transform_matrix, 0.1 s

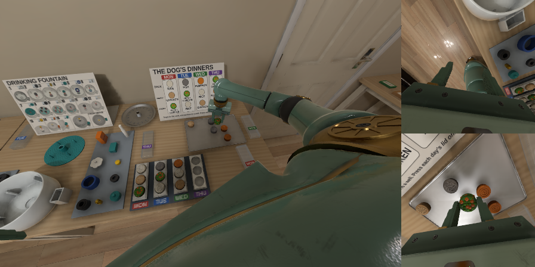R 471 -396 80, 0 -1 -100, -72 -69 0, 39. L 349 432 160, 0 0 -100, 40 -91 0, 69. Base. Camera 94 -40 637, 50 -32 -80, -54 -84 0
right matrix: 0.692 -0.721 0.004 0.471 -0.721 -0.692 -0.008 -0.396 0.009 0.002 -1.000 0.080; gripper: 0.039
left matrix: 0.915 0.404 0.004 0.349 0.404 -0.915 0.000 0.432 0.004 0.002 -1.000 0.160; gripper: 0.069
base: 0.000 0.000 0.000

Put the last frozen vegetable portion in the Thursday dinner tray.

right matrix: 0.752 -0.659 -0.007 0.446 -0.659 -0.752 0.000 -0.349 -0.005 0.005 -1.000 0.080; gripper: 0.035
